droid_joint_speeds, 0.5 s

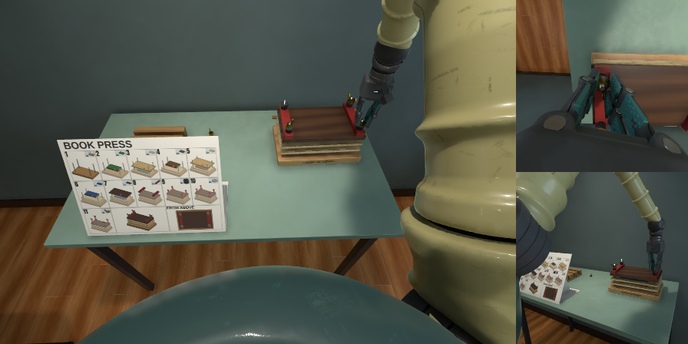R joints 136 5 -31 105 29 -37 157, 666 -519 188, 0 0 -100, 45 89 0, 20. Torso joints 681. Head -14 52. Camera 123 -20 723, 60 -15 -78, -25 -97 0

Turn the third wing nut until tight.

[0.00, 0.00, 0.00, 0.00, 0.01, 0.00, 0.00, 0.62, 0.000, 0.00, 0.00]
